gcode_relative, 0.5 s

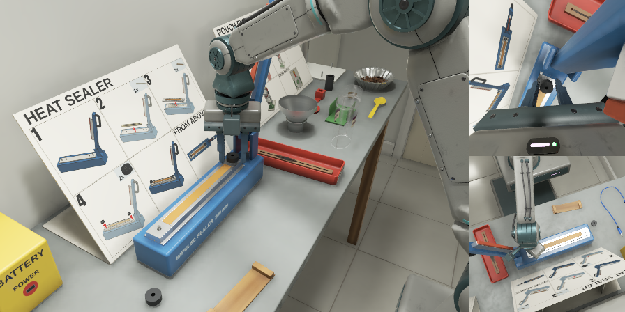R 560 -135 92, 0 0 -100, -88 -48 0, 34. Camera 204 443 544, 43 -71 -55, -85 -52 0

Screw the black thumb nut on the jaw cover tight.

G91 G1 X-0.2 Y-0.4 Z0.2 A0.0 B-0.1 C-10.6 S16.3
